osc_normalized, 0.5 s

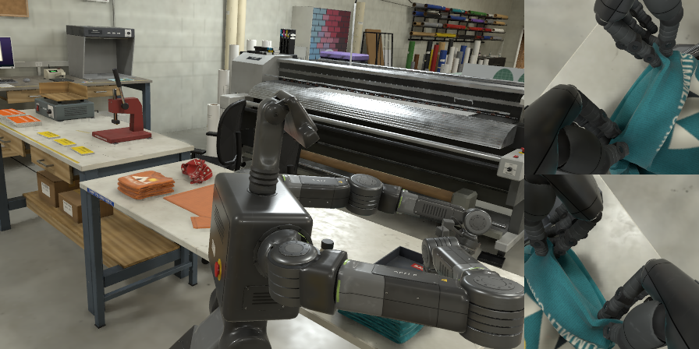R 426 -46 116, -31 57 -76, 79 -29 -54, 0, tips 7 36 124, 21 48 125, 4 55 127, -13 47 122, -27 49 110. L 516 34 109, -41 50 -76, 3 84 54, 0, tips 20 -39 124, 21 -55 127, 3 -52 125, -13 -47 121, -28 -49 109. Base. Camera -230 -948 778, 23 92 -31, 97 -23 6

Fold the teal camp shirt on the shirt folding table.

[0.010, -0.004, -0.016, -0.013, -0.003, -0.001, 1.00, 0.000, 0.000, 0.000, 0.000, 0.000, 0.000, 0.000, 0.000, 0.000, 0.000, 0.000, 0.000, 0.000, 0.000, 0.000, 0.009, -0.007, -0.011, -0.018, -0.011, 0.004, 1.00, 0.000, 0.000, 0.000, 0.000, 0.000, 0.000, 0.000, 0.000, 0.000, 0.000, 0.000, 0.000, 0.000, 0.000, 0.000, 0.000, 0.000, 0.000]
